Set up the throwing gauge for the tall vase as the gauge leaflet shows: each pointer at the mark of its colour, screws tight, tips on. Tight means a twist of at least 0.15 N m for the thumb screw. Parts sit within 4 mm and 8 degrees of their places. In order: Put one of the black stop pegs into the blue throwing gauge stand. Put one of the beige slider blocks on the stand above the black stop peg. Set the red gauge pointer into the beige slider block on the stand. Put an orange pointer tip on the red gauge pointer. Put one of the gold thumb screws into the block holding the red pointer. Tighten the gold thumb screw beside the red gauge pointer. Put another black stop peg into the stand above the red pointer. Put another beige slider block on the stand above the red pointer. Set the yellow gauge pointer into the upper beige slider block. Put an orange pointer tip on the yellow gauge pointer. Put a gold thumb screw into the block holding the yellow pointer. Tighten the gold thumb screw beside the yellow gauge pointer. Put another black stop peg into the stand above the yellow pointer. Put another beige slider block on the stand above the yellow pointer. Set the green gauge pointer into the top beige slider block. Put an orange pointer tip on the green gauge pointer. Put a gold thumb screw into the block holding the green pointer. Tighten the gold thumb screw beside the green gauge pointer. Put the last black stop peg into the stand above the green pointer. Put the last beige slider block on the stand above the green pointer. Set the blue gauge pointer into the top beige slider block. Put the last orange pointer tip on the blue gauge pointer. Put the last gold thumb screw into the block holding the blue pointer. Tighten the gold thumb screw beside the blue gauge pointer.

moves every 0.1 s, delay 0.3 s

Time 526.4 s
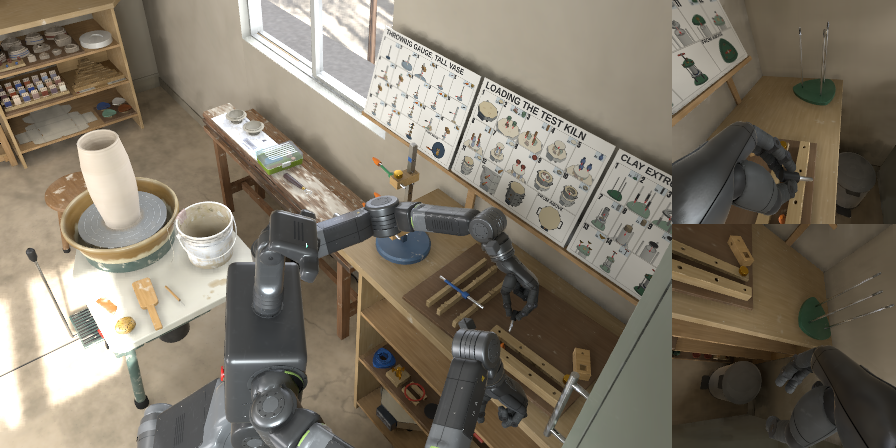C543 R582777408482596479598519503036t514521624i524572625m506572625r490540566l479539559e532750350 L608774476485588454405500531006t515464624i523443625m506443625r490457556l478459551e533762549

hold
hold
R498497501 L498497501
R498492500e502501502 L498492500500500499500e500499496
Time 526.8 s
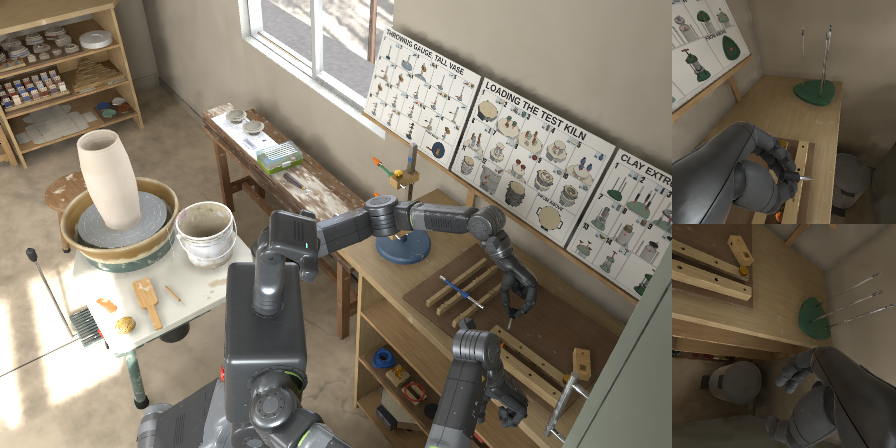C543 R582777408482596479598519503036t514521624i524572625m506572625r490540566l479539559e532750350 L607773476484587452405499530006t515464624i523443625m506443625r490457556l478459551e533762550

R498484500500500499500e502499504 L498484500e499496492
R498478500e501492505 L498478500e499490489
R498474501e501489506 L498474501e499487488
R499473501e501488507 L498474501e499485488
R499475501e500486506 L499475501e498483489
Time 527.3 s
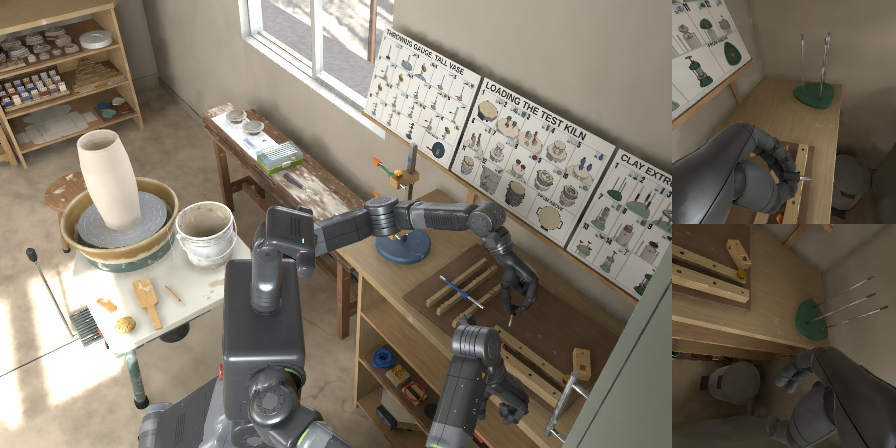C543 R582774408482596479598519503036t514521624i524572625m506572625r490540566l479539559e533750351 L607770476485587452405499530006t515464624i523443625m506443625r490457556l478459551e533761549

R499477501e499484505 L499477501e498482490
R499478501e499484504 L499478501t500489496e498481491
R499477500e499484504 L499478500e498481492
R499479500e499485504 L499479500e498482492
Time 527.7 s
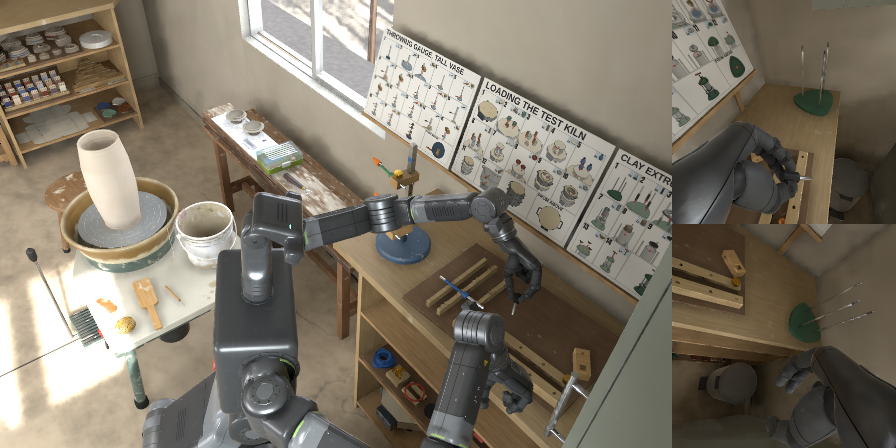C543 R582763408482596479598519503036t514521624i524572625m506572625r490540566l479539559e533744353 L607758476485587452405499530006t515464624i523443625m506443625r490457556l478459551e532755544

R499480501e499484504 L499480501e498482492
R499478501e500483504 L499477501e498480492
R499476501e500482504 L499476501e499480492
R499478501e501484504 L499479501e499482493
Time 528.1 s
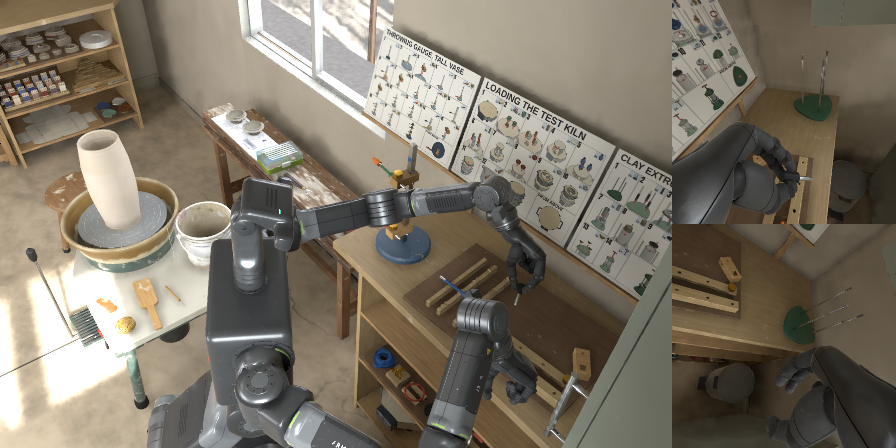C543 R582754408482596479598519503036t514521624i524572625m506572625r490540566l479539559e532738355 L607750476485587453405499530006t515464624i523443625m506443625r490457556l478459551e531747541

R499478501e501485505 L499479501e500482492
R499478501e501485505 L499477500e500481492
R500479500e502486505 L499479500e500482492
R499482500e502488504 L499483501e500485493
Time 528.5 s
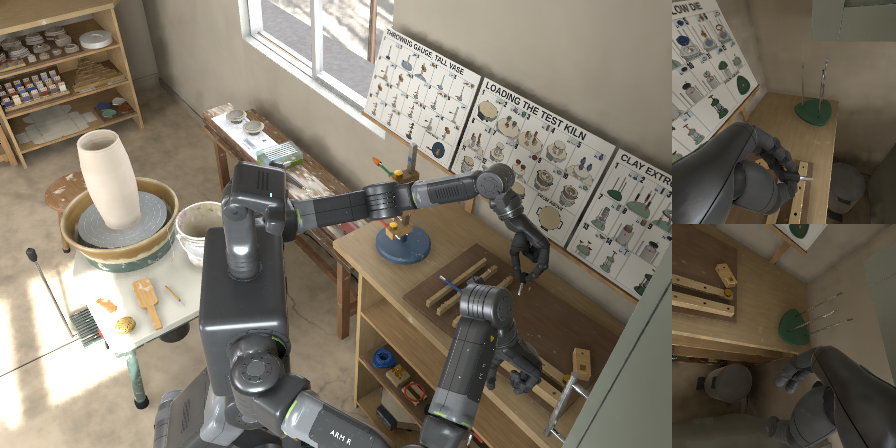C543 R582745408482596479598519503036t514521624i524572625m506572625r490540566l479539559e532731356 L607741476485587453405499530006t515464624i523443625m506443625r490457556l478459551e531739538

R499487501500500500500e502493504 L499487501e501490493
Re502499504 Le501498494
hold
L498498501500500500500
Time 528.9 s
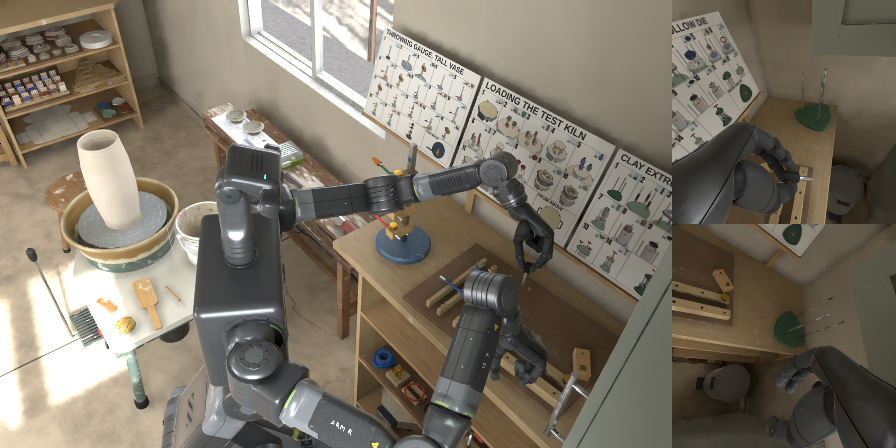C543 R582737408482596479598519503036t514521624i524572625m506572625r490540566l479539559e533725358 L607733476485587453405499530006t515464624i523443625m506443625r490457556l478459551e530732535

R498497501500500500500
hold
hold
B501501503
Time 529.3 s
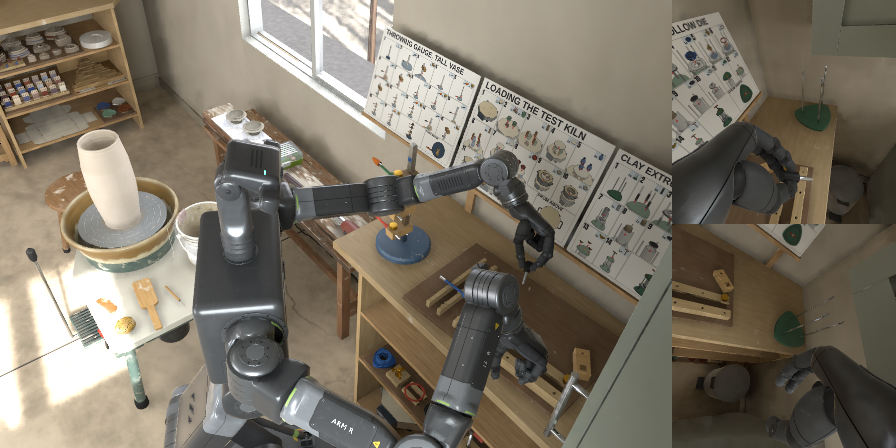C543 R582737408482596479598519503036t514521624i524572625m506572625r490540566l479539559e533725358 L608733476484587453405499530006t515464624i523443625m506443625r490457556l478459551e530732534

Lt499490497 B504502511
B507505523
B511508535
B514510546
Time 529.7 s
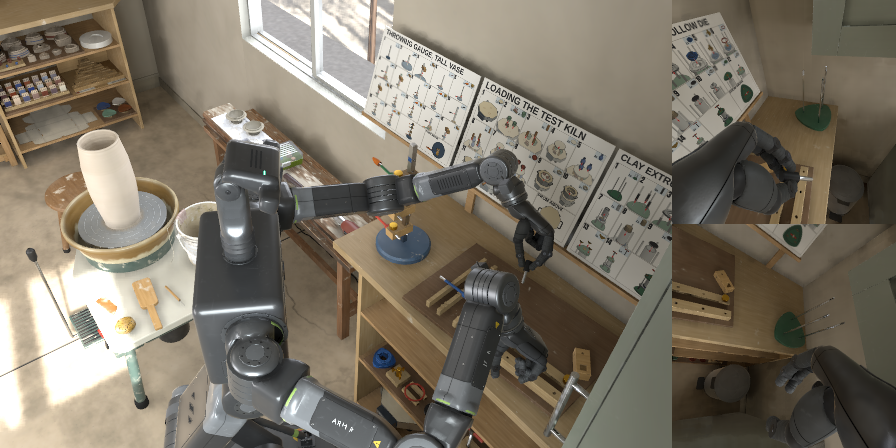C543 R583737409482596479598519503036t514521624i524572625m506572625r490540566l479539559e533725359 L607733477485587453404499529006t515464624i523443625m506443625r490457556l478459551e530732535

B517512556
B520514564
B522516569
B522517573
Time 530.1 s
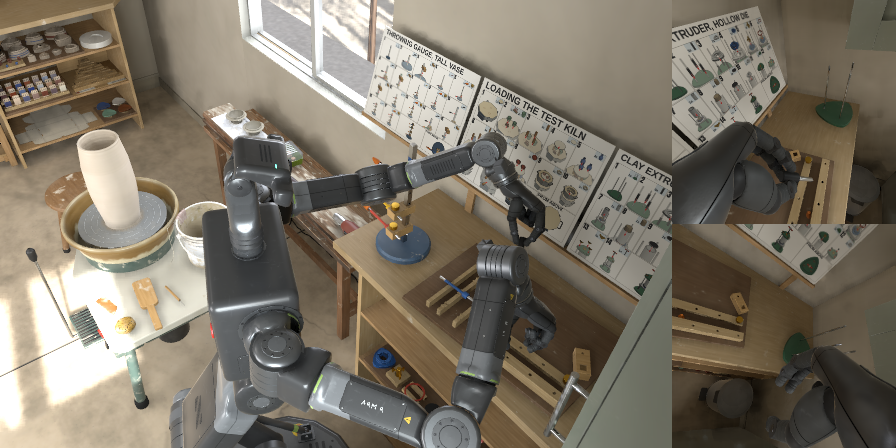C543 R592737429485596477597519515036t514521624i524572625m506572625r490540566l479539559e547725371 L609733499491587451402499517006t514464624i523443625m506443625r490457556l478459551e526731545

B523518575
B523517575
B522516572
B520516568
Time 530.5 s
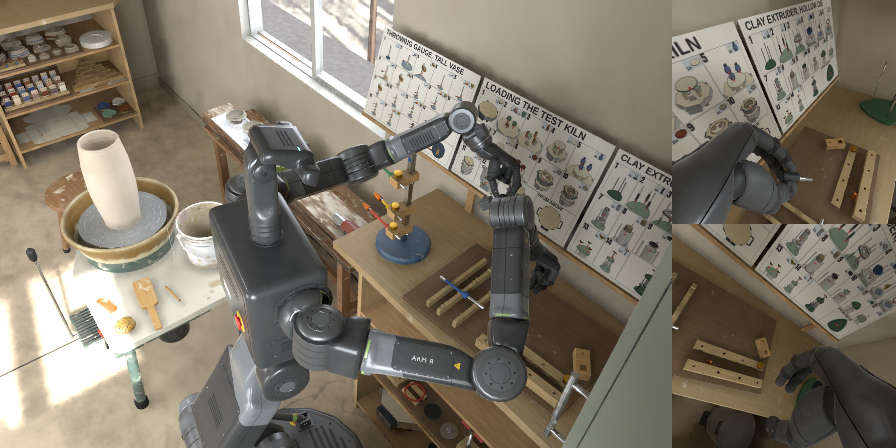C543 R604737467490596475591519536036t514521624i524572625m506572625r490540566l479539559e571725400 L605733540501587450400499496006t514464624i523443625m506443625r490457556l478459551e514732566

B519515563
B516512554
B514510545
B511507534
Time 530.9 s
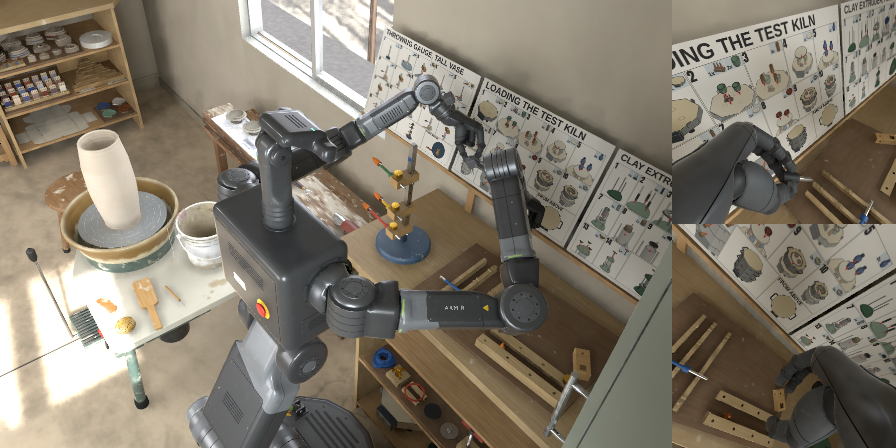C543 R606737508495596473582519555036t514521624i524572625m506572625r490540566l479539559e589725436 L591733579512587452403499474006t514464624i523443625m506443625r490457556l478459551e497732586

Lt501489497 B507504522
B503502510
hold
hold
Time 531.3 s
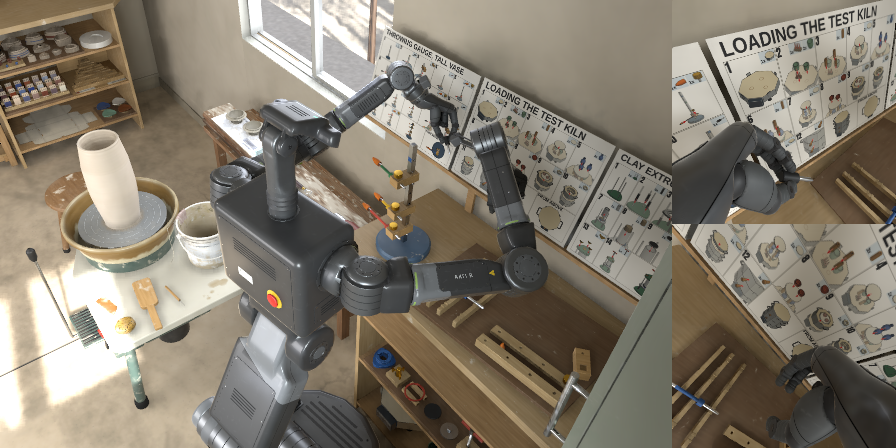C543 R603737530499596472575519564036t514521624i524572625m506572625r490540566l479539559e597725461 L580733599518587453407499463006t514464624i523443625m506443625r490457556l478459551e484732596

hold
hold
hold
hold
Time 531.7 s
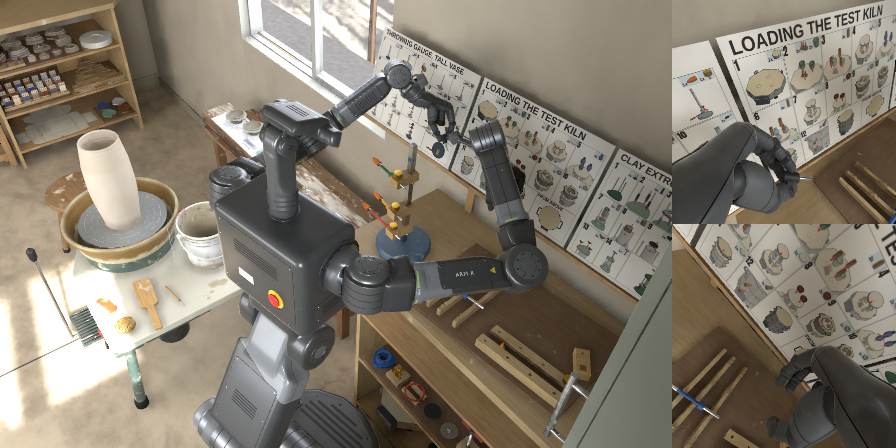C543 R603736533499596473573519565036t514521624i524572625m506572625r490540566l479539559e597725464 L578733601519587454408499461006t514464624i523443625m506443625r490457556l478459551e482732597

hold
hold
hold
hold
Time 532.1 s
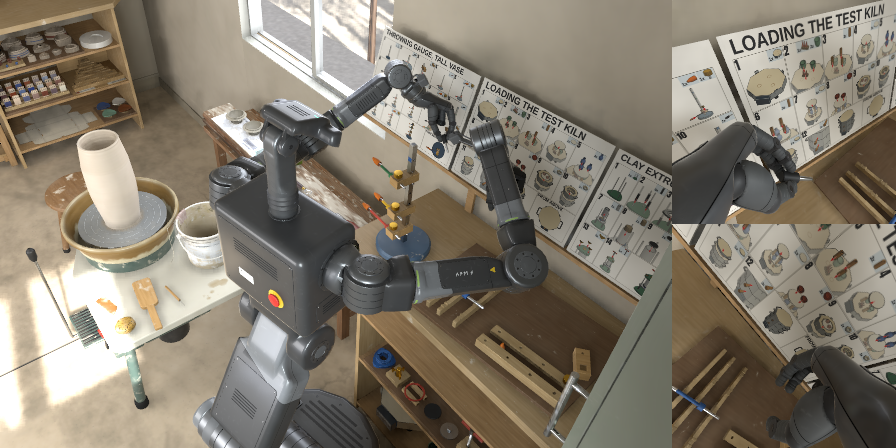C543 R603737533499596472573519565036t514521624i524572625m506572625r490540566l479539559e597725464 L579733602518587454408499461006t514464624i523443625m506443625r490457556l478459551e482732597

L487502504495498497500
L475506509490495495500
L468508513486493493500t501488496
L466507512485493492500t501486495i499506498m500506497
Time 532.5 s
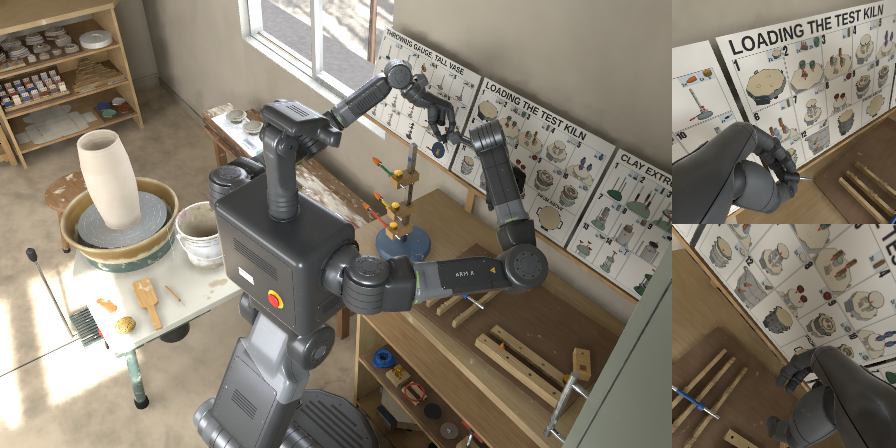C543 R603737533499596473573519565036t514521624i524572625m506572625r490540566l479539559e597725464 L578733601519586453408499461006t514464624i523443625m506443625r490457556l478459551e482732597

L466508510485494492500t502485494m500507497
L466509509486494492500t501489496i499505498m500505497
L465509507486493491500t501488496m500506497
L463509504486493491500t501486495i499506498m500507497
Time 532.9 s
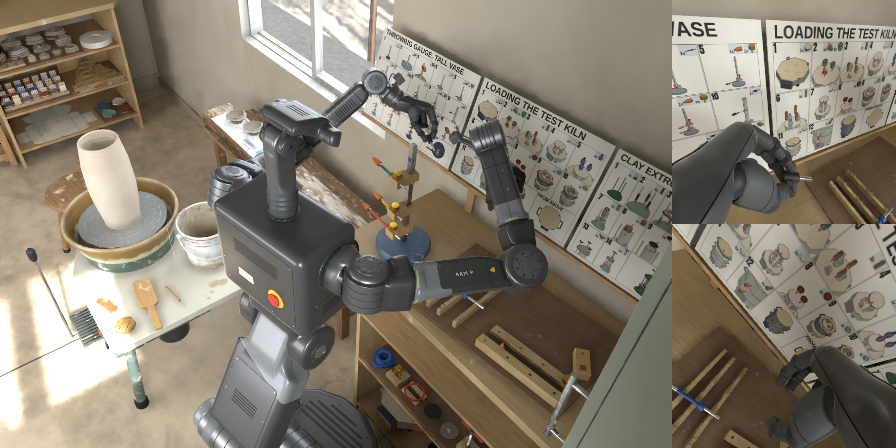C543 R603737533499596472573519565036t514521624i524572625m506572625r490540566l479539559e597725464 L567736606532574440412500453006t515464624i523443625m506443625r490457556l478459551e470744601

L463509499486494491500t501484495i499507498m500508497
L466509494486494490500
L477507488488495491500
L489505483490496493500t501485494i498507497
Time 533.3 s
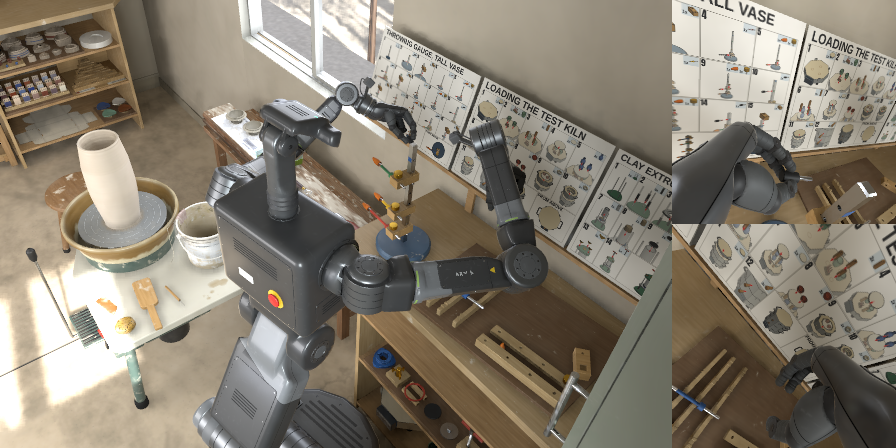C543 R603737533499596473573519565036t514521624i524572625m506572625r490540566l479539559e597725464 L553739608546556431417500444006t515464624i524443625m506443625r490457556l478459551e455758601

L500502482494498496500t501487495i498506498m499507497
L506500484t501490496i499505498m499506497
L506499490
Lm500505498
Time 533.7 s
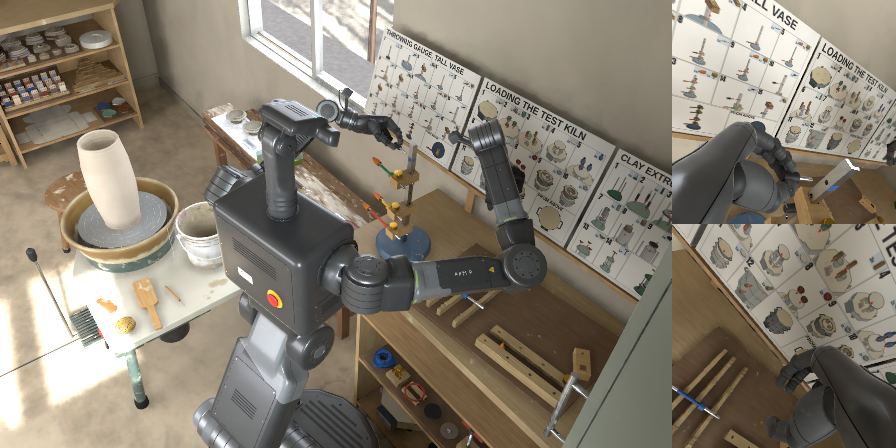C543 R603737533499596472573519565036t514521624i524572625m506572625r490540566l479539559e597725464 L545742604557539428421500438006t515463624i524443625m507442625r490457556l478459551e442770596

hold
hold
hold
hold
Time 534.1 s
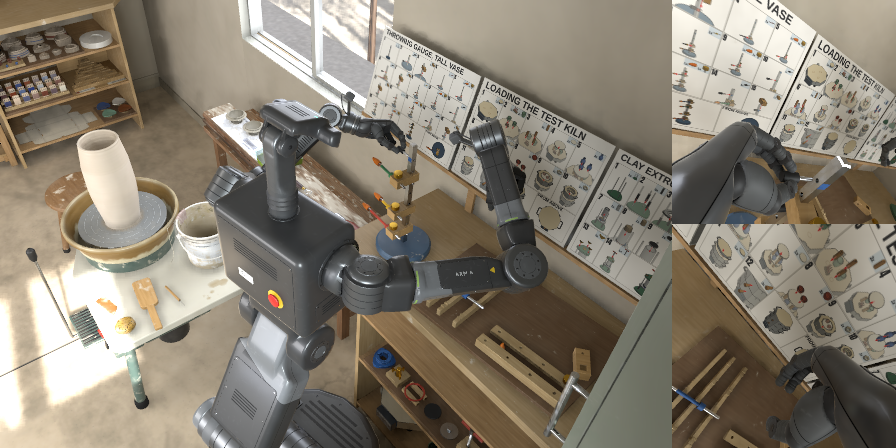C543 R603737533499596472573519565036t514521624i524572625m506572625r490540566l479539559e597725464 L547742600557538427421500438006t515464624i524444625m506443625r490457556l478459551e443772595

L500499498
hold
hold
hold
L499498498500501499500
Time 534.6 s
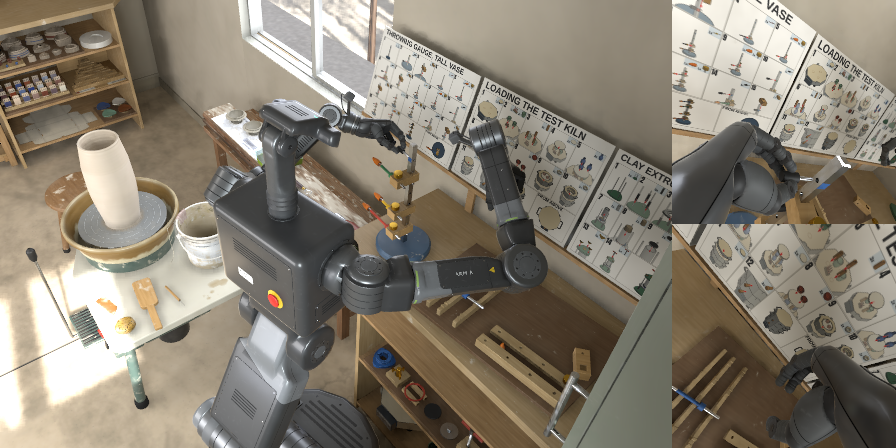C543 R603737533499596472573519565036t514521624i524572625m506572625r490540566l479539559e597725464 L547742600557538427421500438006t515464624i524444625m506443625r490457556l478459551e443772595

L500497497500502499500
L500498497
L501499497500501500500
L501500497
L501499497
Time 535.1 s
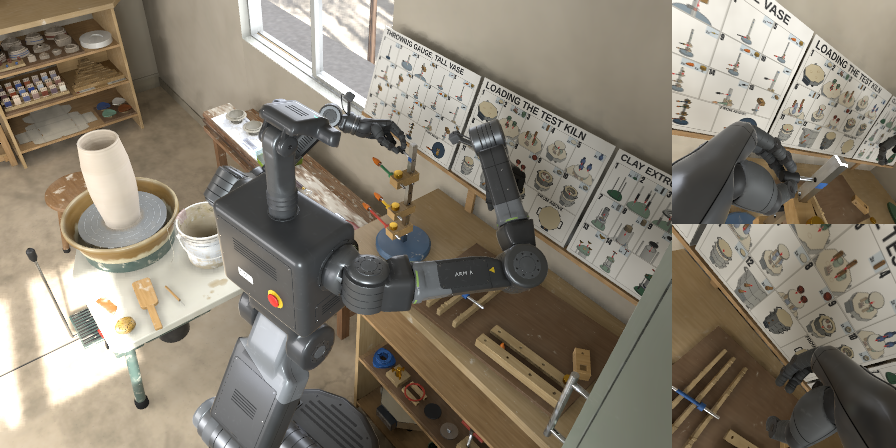C543 R603737533499596472573519565036t514521624i524572625m506572625r490540566l479539559e597725464 L547741600556537426421500439006t515464624i524444625m506443625r490457556l478459551e443772595

L500499497
L500499497
L501499496
L501499496
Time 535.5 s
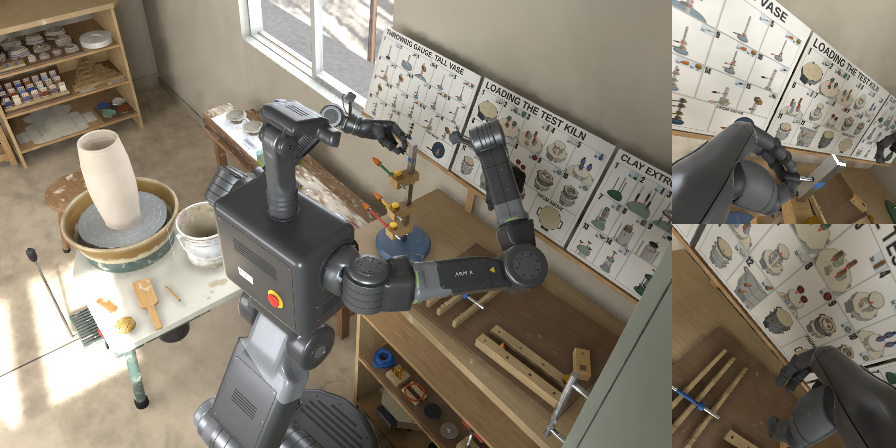C543 R603737533499596472573519565036t514521624i524572625m506572625r490540566l479539559e597725464 L548741599556537426420500440006t515464624i524444625m506443625r490457556l478459551e444772595

hold
hold
hold
hold
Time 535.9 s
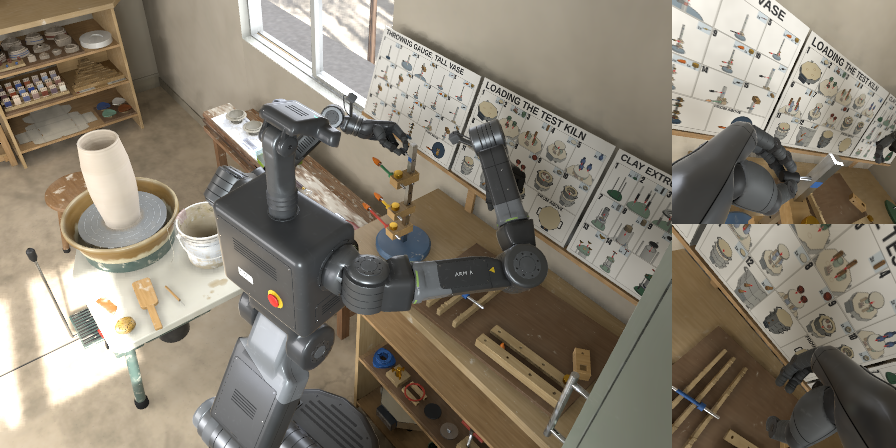C543 R603737533499596472573519565036t514521624i524572625m506572625r490540566l479539559e597725464 L549742598556537426420500440006t515464624i524443625m506443625r490457556l478459551e444773594

hold
hold
hold
hold
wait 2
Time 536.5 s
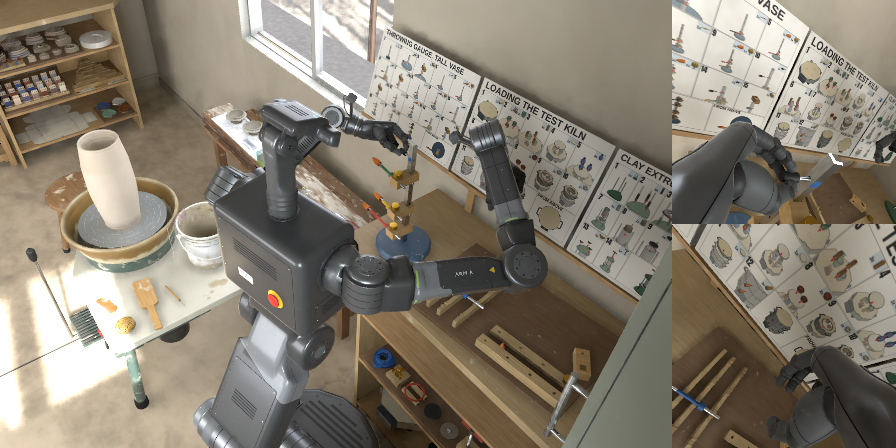C543 R603737533499596472573519565036t514521624i524572625m506572625r490540566l479539559e597725464 L549742598556537426420500440006t515464624i524443625m506443625r490457556l478459551e444773594

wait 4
Lt502489497
hold
hold
hold
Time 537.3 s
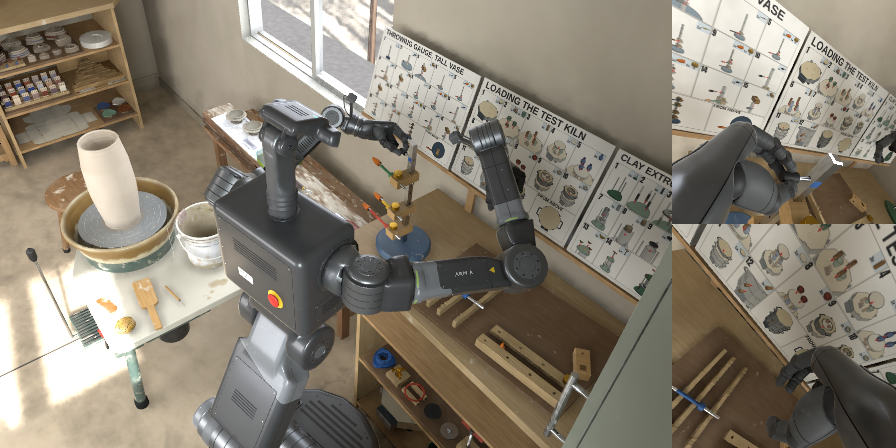C543 R603737533499596472573519565036t514521624i524572625m506572625r490540566l479539559e597725464 L549742598556537426420500440006t515464624i524443625m506443625r490457556l478459551e444773594

hold
hold
hold
hold
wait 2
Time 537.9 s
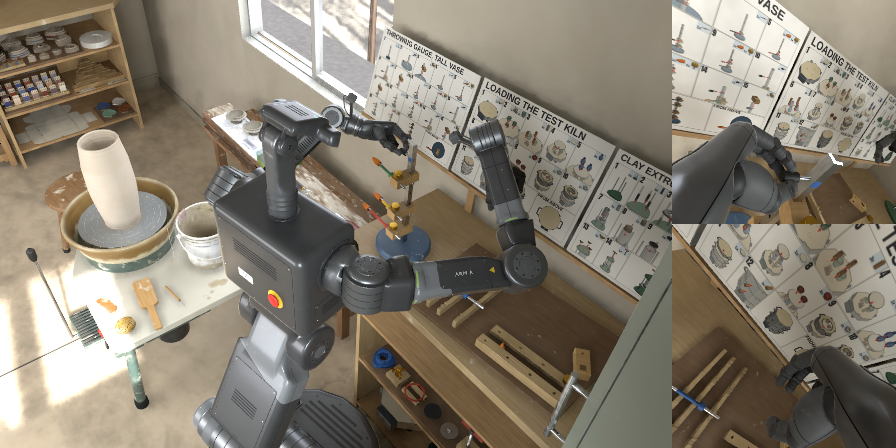C543 R603737533499596472573519565036t514521624i524572625m506572625r490540566l479539559e597725464 L549742598556537426420500440006t516464624i524443625m506443625r490457556l478459551e444773594

hold
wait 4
L503499493
L506499487
L507499486
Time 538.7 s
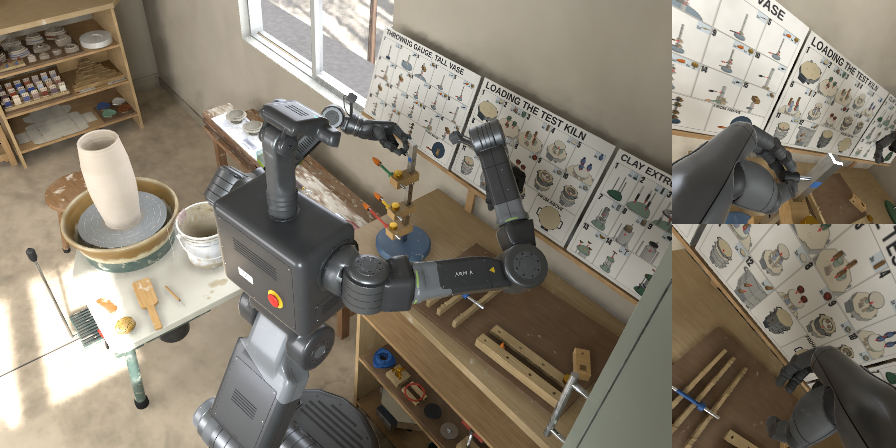C543 R603737533499596472573519565036t514521624i524572625m506572625r490540566l479539559e597725464 L549742598556537426420500440006t516464624i524443625m506443625r490457556l478459551e444773594

L505499489
hold
L500499497
Lt501488496i498505498m499506497
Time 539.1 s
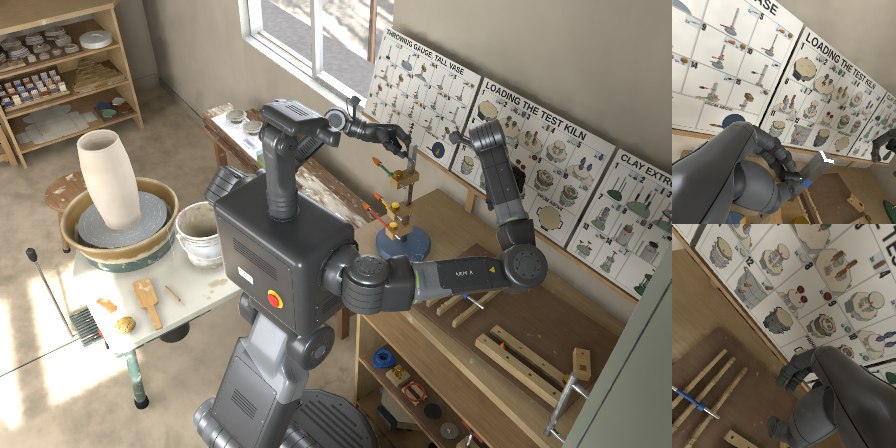C543 R603737533499596472573519565036t514521624i524572625m506572625r490540566l479539559e597725464 L551742593556537426420500440006t516464624i524443625m506443625r490457556l478459551e446773594

Lt501489496
Lt501488496i498506498
Lt501486495i499507498m500507497
Lt502485494i499508497
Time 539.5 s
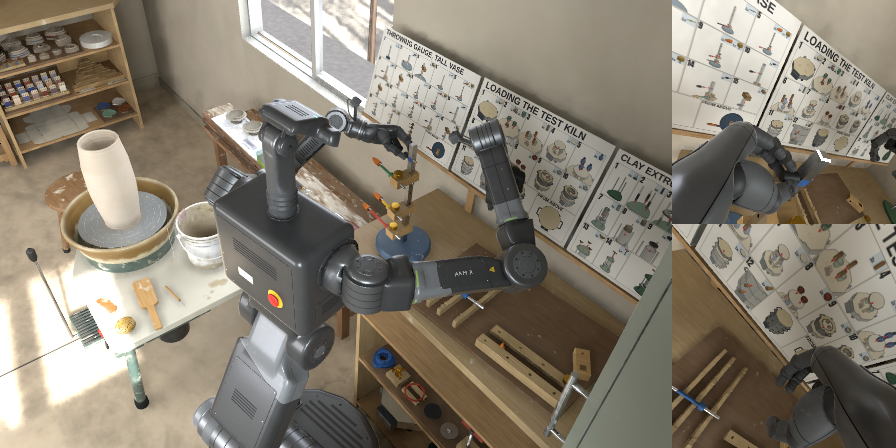C543 R603737533499596472573519565036t514521624i524572625m506572625r490540566l479539559e597725464 L551741593556537426420500440006t515464624i524443625m506443625r490457556l478459551e446773593

hold
Lm500508497
Lt501485495
hold
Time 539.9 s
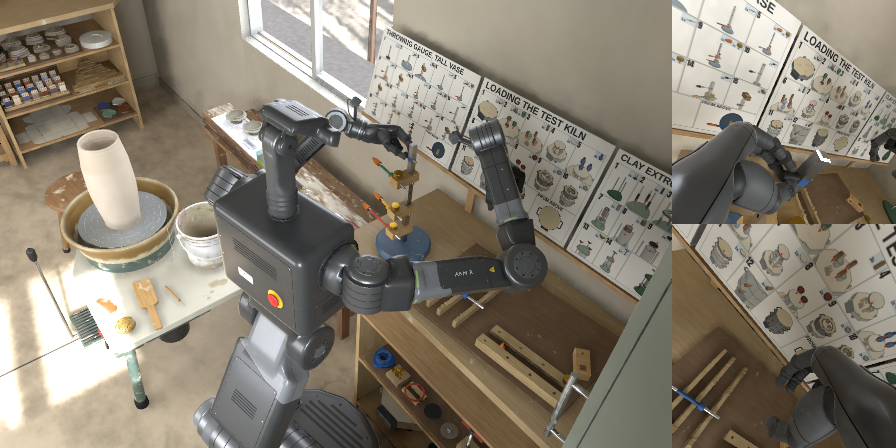C543 R603737533499596472573519565036t514521624i524572625m506572625r490540566l479539559e597725464 L551741593556537426420500440005t515463624i524443625m506443625r490457556l478459551e446773593

hold
hold
hold
hold
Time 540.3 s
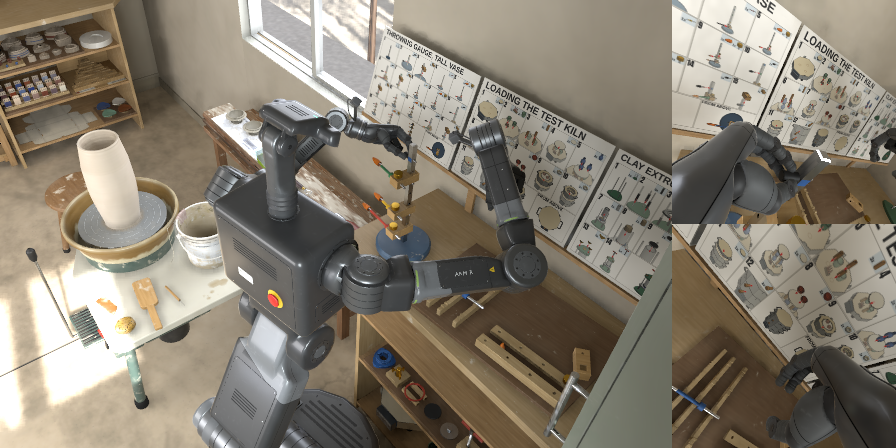C543 R603737533499596472573519565036t514521624i524572625m506572625r490540566l479539559e597725464 L551741593556537426420500440005t515463624i524443625m506443625r490457556l478459551e446773593

Lt501492498i499504499m500504498
L500499499501500501500t500500499i500501500m500501500
Lt500501500i500499500m500499500
L500499498500500500500t500501500i500498500m500498500
Lt500501500i500497500m500497500
L499499499t500502500i500497500m500497500
L497499502t500508500i500492500m500492500r500501504l500500502
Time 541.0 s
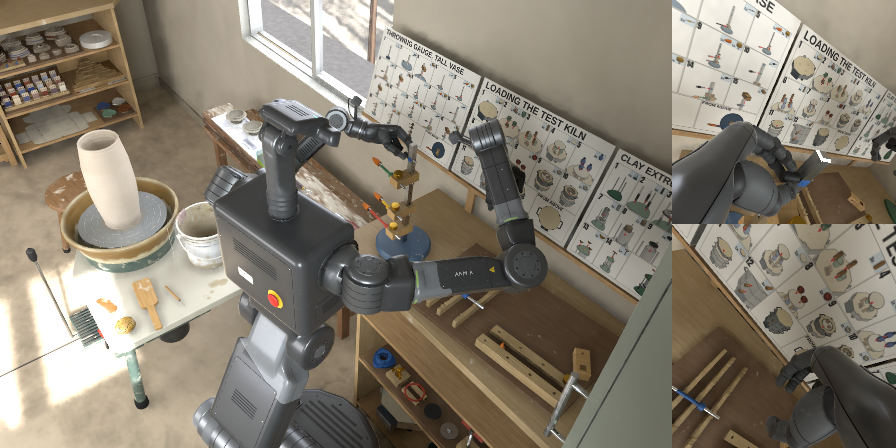C543 R603737533499596472573519565036t514521624i524572625m506572625r490540566l479539559e597725464 L552741593555538426420500440009t515466624i524442625m506442625r490457556l478459551e447773594

L495499506t500507500i500493500l500501503
L493499509r500503504l501502506
L491499512r500501505
L489499515r500501505l500500503
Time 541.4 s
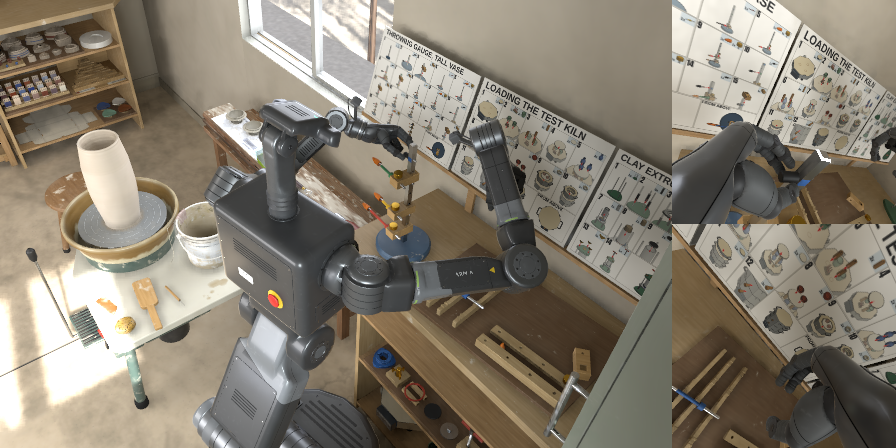C543 R603737533499596473573519565036t514521624i524572625m506572625r490540566l479539559e597725464 L551742593556538426420500440020t515471624i524436625m506435625r490458558l478459552e446773594

L488499517r500500504l500500502
L491498512l500500502
hold
Lr500500501
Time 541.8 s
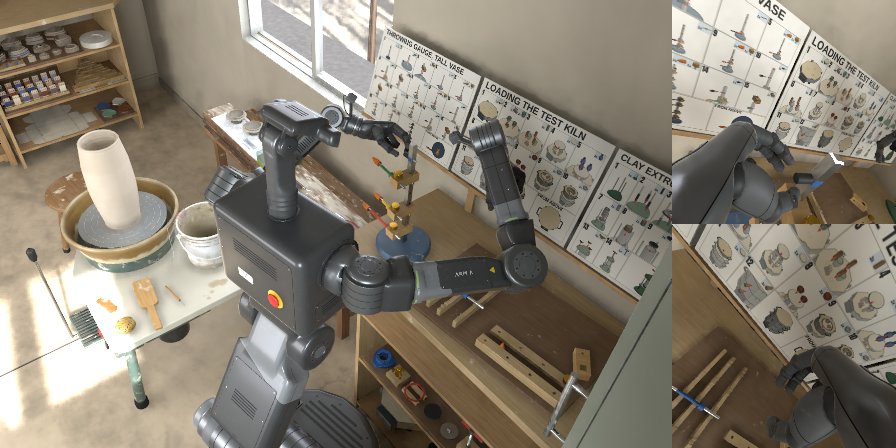C543 R603737533499596472573519565036t514521624i524572625m506572625r490540566l479539559e597725464 L548742599556538426420500440026t515473624i524433625m506433625r490460564l478460557e444772595

hold
hold
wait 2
Lt500504501i499494502m500504498
Lt499516503i497482503m499516486
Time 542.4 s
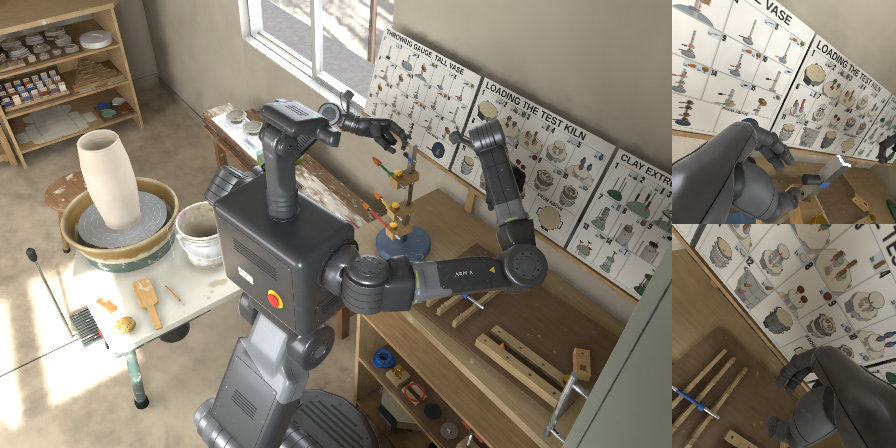C543 R603737533499596472573519565036t514521624i524572625m506572625r490540566l479539559e597725464 L546741601556538426420500440026t515473624i524433625m506433625r490460566l478461559e443772595

Lt500529501i497470501m499521470
Lt500532498i494471497m500517459
Lt501523496i494481495m501507467
Li495492497m501502484
Lt500504499m500501494
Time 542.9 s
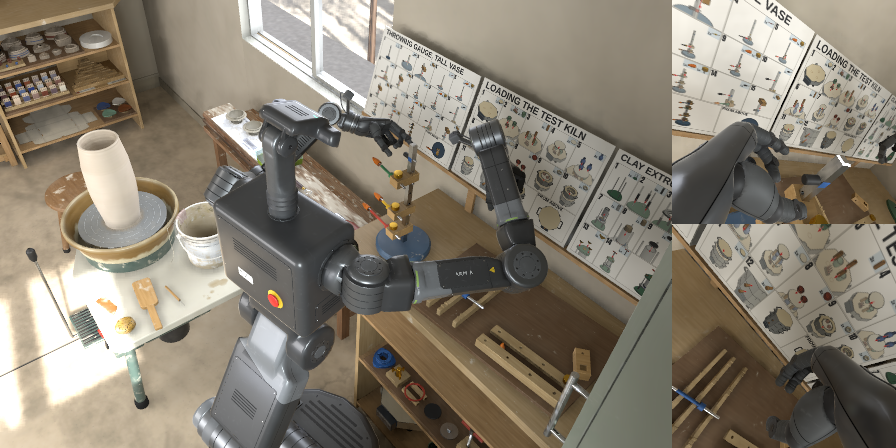C543 R603737533499596472573519565036t514521624i524572625m506572625r490540566l479539559e597725464 L546741601556538426420500440051t515495626i521407628m505453601r490460566l478461559e443772595

Lm500500497
hold
L498498499t500497501i500503501
L489490497504499499500t500492501i500508501
L480480493508498498500t500489501i500512501
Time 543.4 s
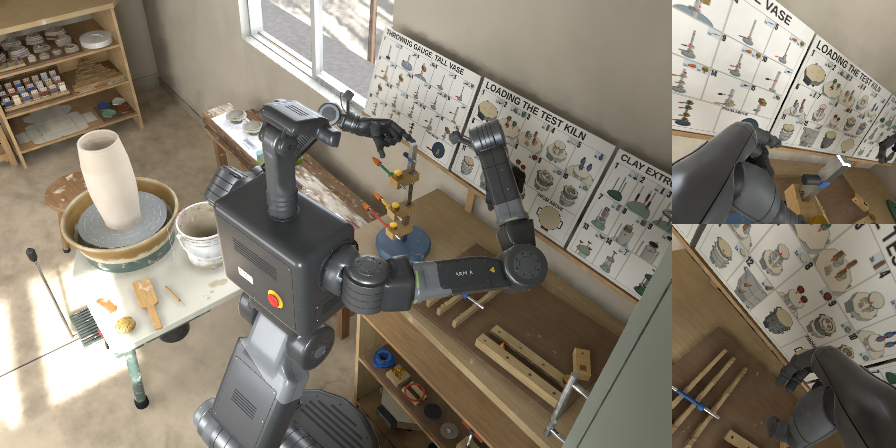C543 R603737533499596472573519565036t514521624i524572625m506572625r490540566l479539559e597725464 L546741601556538426420500440071t515513623i515397624m506457576r490460566l478461559e443772595

L474471482509498499500t500488501i500509500
L473469468509498500500t500488500i500505498
L477473456509499501500t500489500i500507499
L483482450509500503500t500489500i500510500
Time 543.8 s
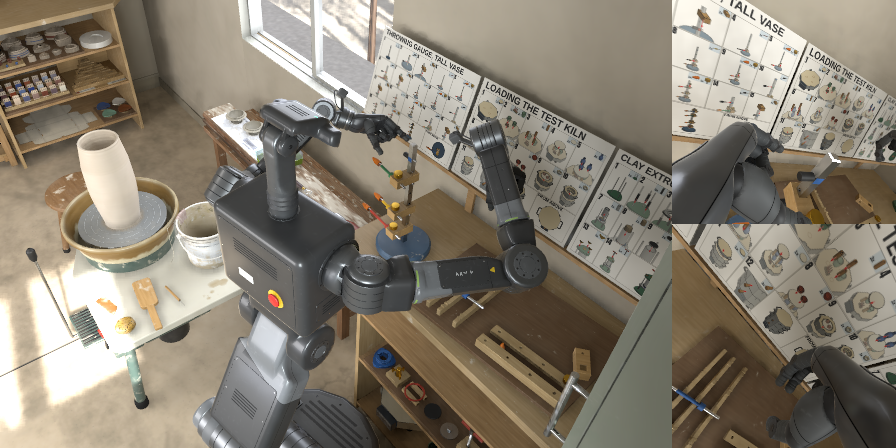C543 R603737533499596472573519565036t514521624i524572625m506572625r490540566l479539559e597725464 L541737599558542430421506439055t515502624i515408627m506456574r490460566l478461559e440771596

L492494446510500505500t500489500i500512500
L500505444510500507500t500490500i500512500
L509516447509500507500t500491500i500512500
L516523452508500507500t500492500i500505500
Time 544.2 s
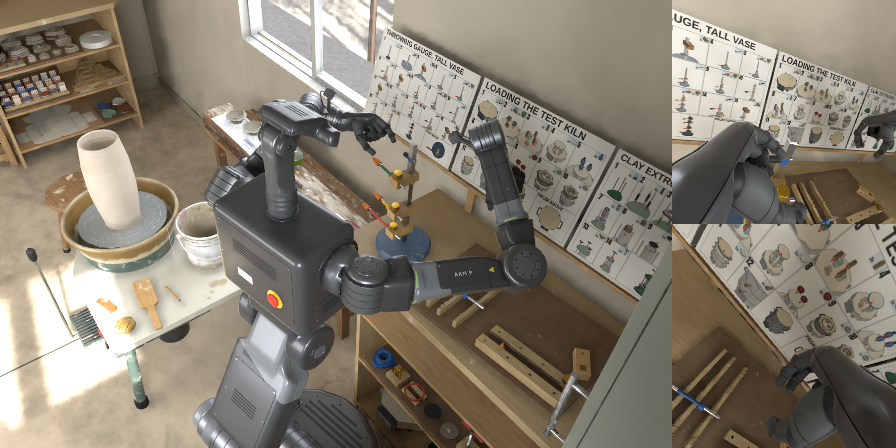C543 R603736533499596472573519565036t514521624i524572625m506572625r490540566l479539559e597725464 L533728585558550436422511438039t515490625i515416626m506456574r490460566l478461559e434767599

L521528457508499508500t500498500i500504500
L524531461508499508500t500496500
L527534464508499508500t500497499i500506499r500500499
L529536468507499508500t500498500i499501500r499500500
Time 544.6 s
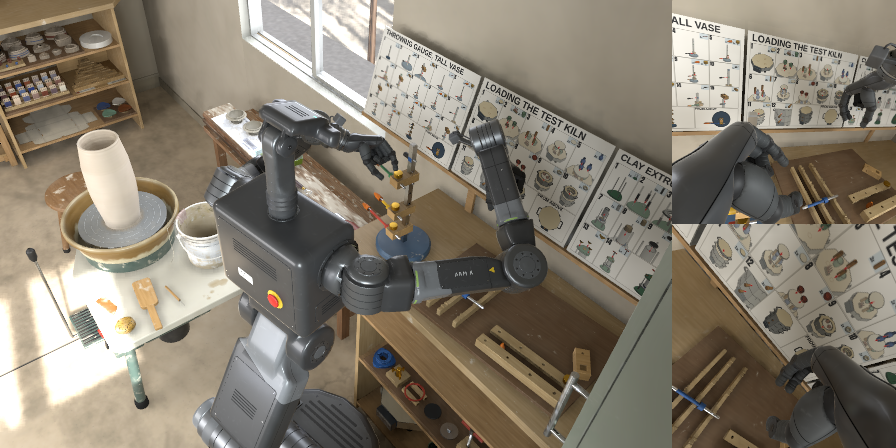C543 R603737533499596472573519565036t514521624i524572625m506572625r490540566l479539559e597725464 L536734564553564444421512439020t515478625i515430626m506457574r490460566l478461559e442765600

L530537472507499507500t500499500r499500500
L531537475506499507500r500500501
L532538476506499507500r501500500
L533538478506499507500
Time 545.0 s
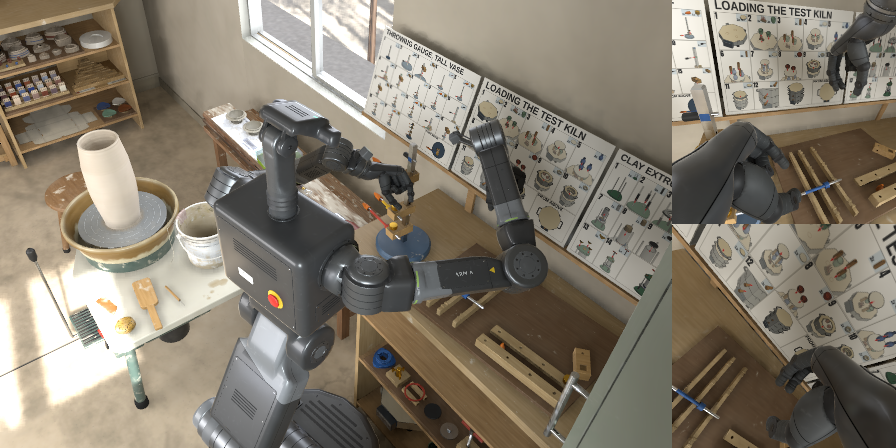C543 R603737533499596472573519565036t514521624i524572625m506572625r490540566l479539559e597725464 L548751548545576453421509439016t515475624i515433625m506457574r490460566l478461559e458767595

L534539480506499507500
L534539482505499506500
L535539483505499506500
L535539485506498507500e527499478
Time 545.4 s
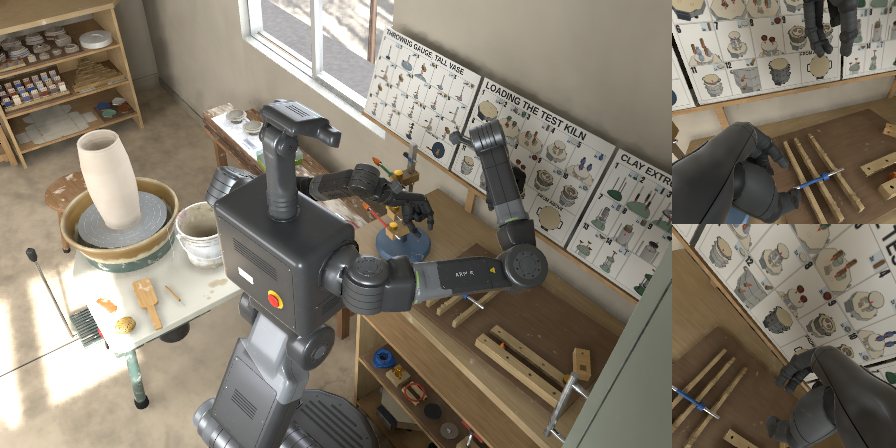C543 R603737533499596472573519565036t514521624i524572625m506572625r490540566l479539559e597725464 L562767538537584461421506439016t515475625i515432626m506457574r490460566l478461559e471771586

L536539486506498507500e528495478
L535540487505498506500e529486483
L534540489505498506500e531476487
L531538492506498507500e533470487
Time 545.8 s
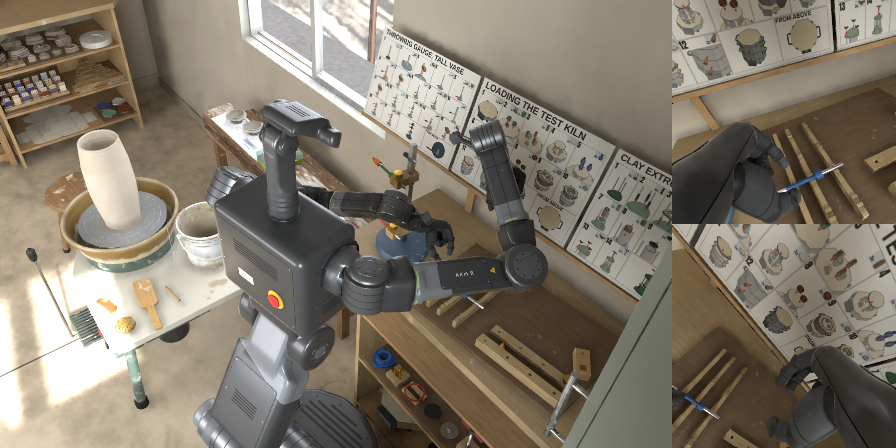C543 R603737533499596473573519565036t514521624i524572625m506572625r490540566l479539559e597725464 L577784532529591469422503438016t515475625i515432626m506457574r490460566l478461559e482772577

L524533494505498506500e529472486
L516526497504497505500e522481484
L508514499503498503500e511491489
L501504500501499501500
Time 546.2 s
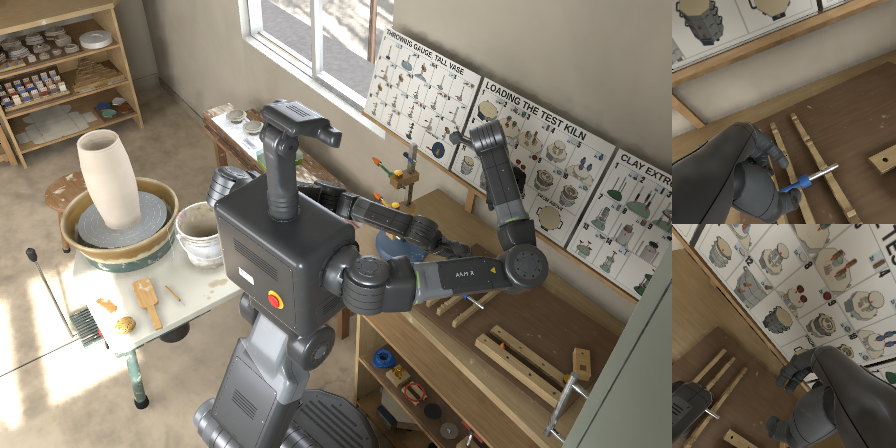C543 R603737533499596473573519565036t514521624i524572625m506572625r490540566l479539559e597725464 L590801527520595477423501437016t515475625i515432626m506457574r490460566l478460559e495764570

hold
hold
hold
hold
